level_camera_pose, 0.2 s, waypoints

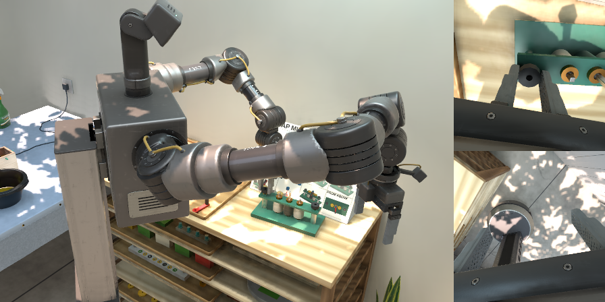R 354 656 869, 0 100 0, 30 0 -95, 110. L 157 927 1431, 0 100 0, 79 0 -62, 29. Base. Camera 1029, 1 47 88, 100 -2 0
R589664467500600500530500405110 L539732608500600500579500438029 B500500500

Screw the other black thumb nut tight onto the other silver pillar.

R588664467 L539732608500600500579500438044
